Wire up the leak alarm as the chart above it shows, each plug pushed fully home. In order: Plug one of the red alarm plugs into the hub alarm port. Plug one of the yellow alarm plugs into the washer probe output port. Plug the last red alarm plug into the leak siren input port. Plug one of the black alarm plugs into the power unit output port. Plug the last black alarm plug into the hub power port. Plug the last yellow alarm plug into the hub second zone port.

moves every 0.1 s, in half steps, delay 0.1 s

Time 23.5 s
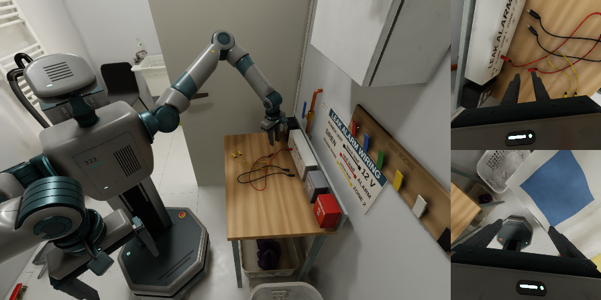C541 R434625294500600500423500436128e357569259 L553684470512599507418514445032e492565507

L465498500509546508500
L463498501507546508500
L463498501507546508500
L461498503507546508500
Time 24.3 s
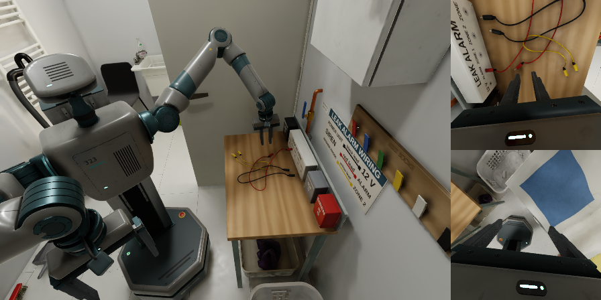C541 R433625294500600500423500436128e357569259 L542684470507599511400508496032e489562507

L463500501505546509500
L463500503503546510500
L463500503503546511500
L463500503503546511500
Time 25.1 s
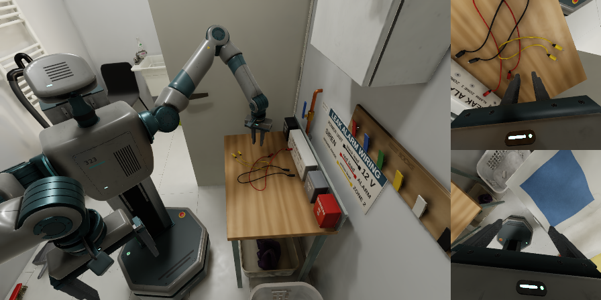C541 R434626294500600500423500436128e357569259 L530685471502599513412496547032e486560508

L464500505502546512500
L465500502501546510500
L465500502501546510500
L465500502501546510500
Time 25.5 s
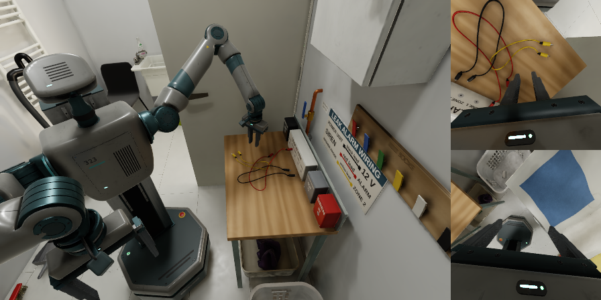C541 R434626294500600500423500436128e357569259 L525685472499599514428490568032e485559508

L466502504501546510500
L468502505501546510500
L470502505499546511500
L470502503499546511500
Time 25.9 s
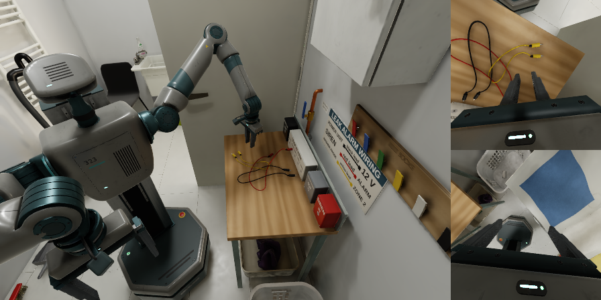C541 R434625294500600500423500436128e357569259 L520686472497599515449486585032e484558509

L469502501499546511500
L469502501499546511500
L471504502499546511500
L471506502499546511500
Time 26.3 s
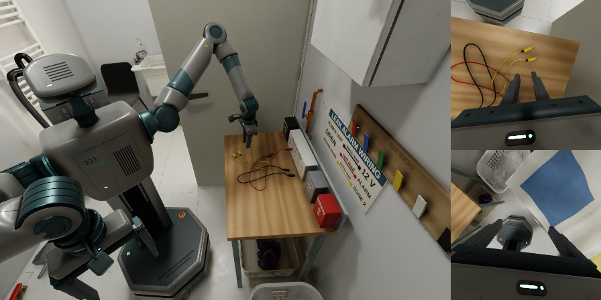C541 R434625294500600500423500436128e357569259 L515686473495599515477484596032e483558509

L471508502499546511500
L473508502499546511500
L473510502497546509500
L473512502497546509500
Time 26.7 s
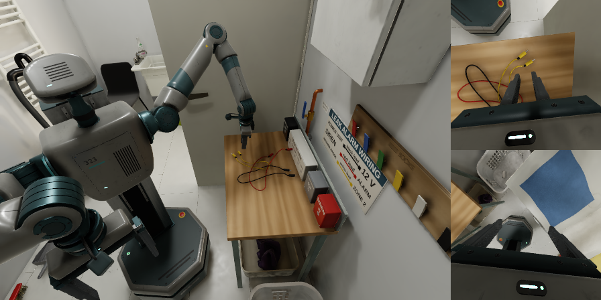C541 R434625294500600500423500436128e357569259 L511688473493598516500484599032e484558508

L473514502497546509500
L474516504497546511500e509514502
L476518503497546511500
L476518503497546509500
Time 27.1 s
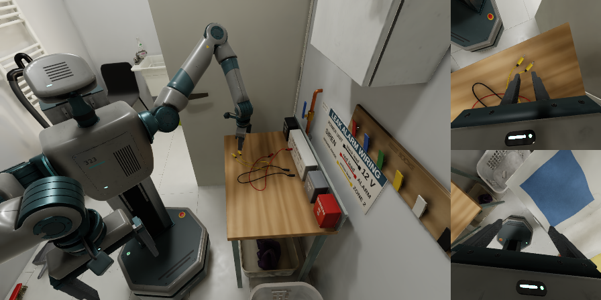C541 R433625294500600500423500436128e357569259 L507690473492598516527486595032e484558508

L476520503497546509500
L474520504497546509500
L476522503497546509500
L477522501497546509500
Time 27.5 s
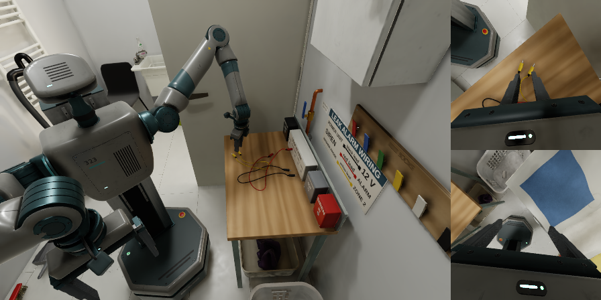C541 R433625294500600500423500436128e357569259 L503694474491598517552490585032e486560508

L477522501497546509500
L478522502497546509500
L482520501497540509500e515518500
L484516503496534507500
